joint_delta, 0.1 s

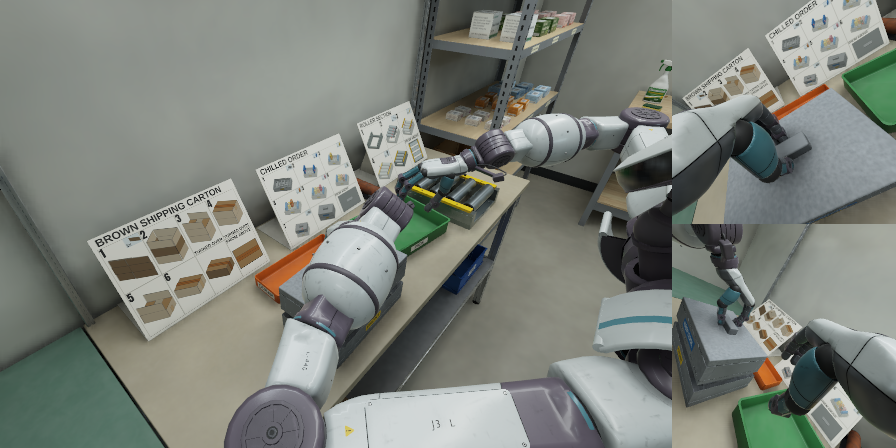R joints 144 81 -117 135 66 -28 31, 610 -214 1108, 33 26 -91, 72 56 42, 73, tips 21 12 153, 30 104 155, 6 105 155. L joints 107 44 -77 125 53 -89 75, 655 69 1039, -2 -2 -100, -100 4 2, 23, tips 21 -36 153, 28 -80 154, 5 -80 154. Torso joints 448. Base. Camera 271 635 1671, 48 -65 -59, -80 -60 1

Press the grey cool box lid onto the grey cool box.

R500500500500499500500500t500500500i500500500m500500500 L496502489501489509505485t504464486i500524491m501512495 B500500500
